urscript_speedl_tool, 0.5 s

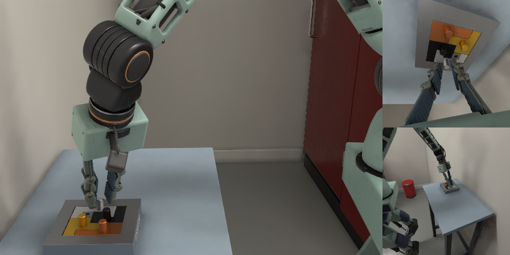R -155 344 648, -22 90 37, -85 1 -52, 22. Camera 408, 0 33 94, 100 0 0

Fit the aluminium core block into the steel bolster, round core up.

speedl(in_tool([-0.046, -0.061, -0.176, -0.01, 0.00, 0.00]), a=5)
rq_move(139)
